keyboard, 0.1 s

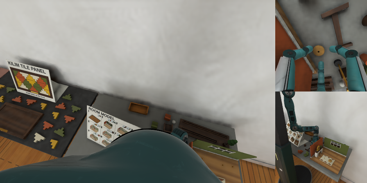R 252 877 83, 1 100 0, -39 1 92, 55, tips 0 -36 153, 31 18 152, -31 18 152. Base. Camera 922, 0 83 55, 100 0 0

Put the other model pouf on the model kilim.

> f1 x1
